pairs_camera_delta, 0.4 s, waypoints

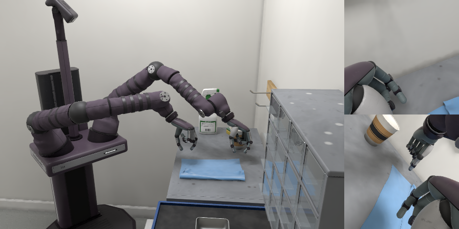R 68 157 1460, 8 99 10, 99 -6 -15, 16, tips 15 19 139, 15 65 140, 7 35 79, -9 32 70, -22 32 63. L 316 166 1437, -2 100 -2, -100 -2 9, 17, tips 15 -18 140, 15 -66 140, 6 -35 80, -9 -33 70, -23 -32 62. Camera 726, -2 -94 -34

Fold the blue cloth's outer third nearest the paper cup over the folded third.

R: position x=+3 y=-19 z=+29 rotation rx=+14.8 ry=-2.5 rz=+3.0 grip=+1 thumb thumb_x=+0 thumb_y=+0 thumb_z=+0 index index_x=+1 index_y=+0 index_z=+0 middle middle_x=+0 middle_y=+0 middle_z=+0 ring ring_x=+0 ring_y=+0 ring_z=+0 little little_x=+0 little_y=+0 little_z=+0 | L: position x=+2 y=-20 z=+27 rotation rx=+20.7 ry=+2.3 rz=-0.6 grip=+1 thumb thumb_x=+0 thumb_y=+1 thumb_z=-1 index index_x=+0 index_y=-1 index_z=+0 middle middle_x=+0 middle_y=+0 middle_z=+0 ring ring_x=+0 ring_y=+0 ring_z=+0 little little_x=+0 little_y=-1 little_z=+0
